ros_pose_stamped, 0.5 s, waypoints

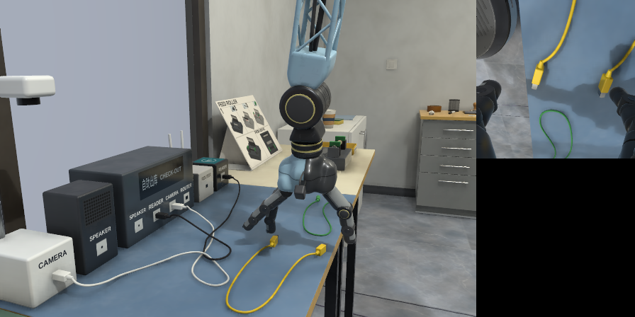R 545 -151 51, -5 -20 -98, 97 -25 0, 144, tips 0 -84 176, 30 124 157, 0 83 178, -30 119 162. Camera 603 678 382, 11 -97 -21, -99 -11 -1
pose: {position: {x: 0.5454, y: -0.1511, z: 0.0508}, orientation: {x: 0.787, y: 0.608, z: -0.083, w: 0.064}}
gripper: {position: 0.1436}
thumb: {thumb_x: 0.0000, thumb_y: -0.0839, thumb_z: 0.1763}
index: {index_x: 0.0303, index_y: 0.1244, index_z: 0.1569}
middle: {middle_x: 0.0000, middle_y: 0.0830, middle_z: 0.1781}
ring: {ring_x: -0.0303, ring_y: 0.1189, ring_z: 0.1621}

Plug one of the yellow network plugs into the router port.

pose: {position: {x: 0.5414, y: -0.1516, z: 0.0488}, orientation: {x: 0.787, y: 0.608, z: -0.081, w: 0.066}}
gripper: {position: 0.1461}
thumb: {thumb_x: 0.0000, thumb_y: -0.0862, thumb_z: 0.1763}
index: {index_x: 0.0303, index_y: 0.1245, index_z: 0.1561}
middle: {middle_x: 0.0000, middle_y: 0.0837, middle_z: 0.1782}
ring: {ring_x: -0.0303, ring_y: 0.1244, ring_z: 0.1565}
